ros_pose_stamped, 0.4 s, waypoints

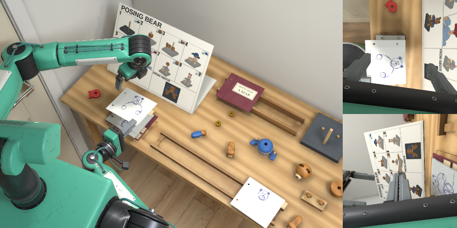R 523 29 125, 96 -26 -10, -12 -3 -99, 1. L 641 75 230, 6 29 -95, 92 -39 -6, 110. Base. Camera -145 -461 1522, 46 23 -86, 38 -92 -4
right_pose: {position: {x: 0.5231, y: 0.0285, z: 0.1249}, orientation: {x: -0.469, y: 0.576, z: -0.544, w: 0.389}}
right_gripper: {position: 0.0008}
left_pose: {position: {x: 0.6413, y: 0.0754, z: 0.2298}, orientation: {x: -0.827, y: -0.542, z: -0.106, w: 0.108}}
left_gripper: {position: 0.1100}
base: {forward: 0.0000, left: 0.0000, turn_left: 0.000}

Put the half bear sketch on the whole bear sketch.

right_pose: {position: {x: 0.5326, y: 0.0523, z: 0.0694}, orientation: {x: -0.453, y: 0.551, z: -0.574, w: 0.403}}
right_gripper: {position: 0.0013}
left_pose: {position: {x: 0.6414, y: 0.0755, z: 0.2296}, orientation: {x: -0.827, y: -0.542, z: -0.106, w: 0.108}}
base: {forward: 0.0000, left: 0.0001, turn_left: 0.000}
